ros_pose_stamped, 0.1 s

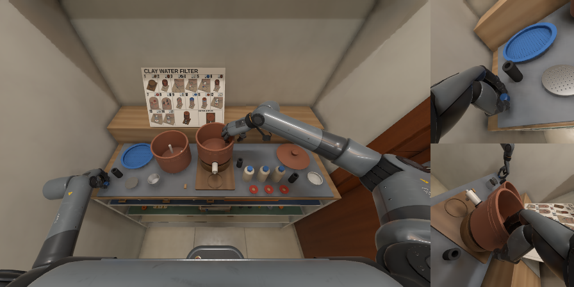R 588 -88 191, 26 0 -97, 0 100 0, 36, tips 17 20 123, 26 73 125, 6 74 124, -15 73 121. L 435 549 35, 0 0 -100, -95 -31 0, 13, tips 17 -31 124, 25 -61 125, 6 -59 125, -13 -42 56. Base. Head 0 50. Camera 127 0 710, 64 0 -77, 0 -100 0
right_pose: {position: {x: 0.5877, y: -0.0876, z: 0.1910}, orientation: {x: -0.001, y: 0.992, z: 0.001, w: 0.129}}
right_gripper: {position: 0.0365}
right_thumb: {thumb_x: 0.0165, thumb_y: 0.0205, thumb_z: 0.1234}
right_index: {index_x: 0.0259, index_y: 0.0733, index_z: 0.1249}
right_middle: {middle_x: 0.0056, middle_y: 0.0736, middle_z: 0.1243}
right_ring: {ring_x: -0.0150, ring_y: 0.0734, ring_z: 0.1206}
left_pose: {position: {x: 0.4349, y: 0.5485, z: 0.0354}, orientation: {x: 0.810, y: -0.587, z: 0.002, w: 0.001}}
left_gripper: {position: 0.0132}
left_thumb: {thumb_x: 0.0171, thumb_y: -0.0305, thumb_z: 0.1236}
left_index: {index_x: 0.0248, index_y: -0.0611, index_z: 0.1246}
left_middle: {middle_x: 0.0056, middle_y: -0.0594, middle_z: 0.1248}
left_ring: {ring_x: -0.0135, ring_y: -0.0421, ring_z: 0.0564}
base: {forward: 0.0000, left: 0.0000, turn_left: 0.000}
head: {pan: 0.000, tilt: 0.873}

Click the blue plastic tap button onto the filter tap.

right_pose: {position: {x: 0.5876, y: -0.0877, z: 0.1910}, orientation: {x: -0.001, y: 0.992, z: 0.001, w: 0.129}}
right_gripper: {position: 0.0366}
right_thumb: {thumb_x: 0.0166, thumb_y: 0.0206, thumb_z: 0.1235}
right_index: {index_x: 0.0262, index_y: 0.0735, index_z: 0.1249}
right_middle: {middle_x: 0.0056, middle_y: 0.0744, middle_z: 0.1240}
right_ring: {ring_x: -0.0153, ring_y: 0.0732, ring_z: 0.1207}
left_pose: {position: {x: 0.4341, y: 0.5477, z: 0.0512}, orientation: {x: 0.807, y: -0.590, z: 0.002, w: -0.005}}
left_gripper: {position: 0.0000}
left_thumb: {thumb_x: 0.0178, thumb_y: -0.0384, thumb_z: 0.1218}
left_index: {index_x: 0.0248, index_y: -0.0567, index_z: 0.1234}
left_middle: {middle_x: 0.0056, middle_y: -0.0544, middle_z: 0.1226}
left_ring: {ring_x: -0.0134, ring_y: -0.0422, ring_z: 0.0563}
head: {pan: 0.003, tilt: 0.872}
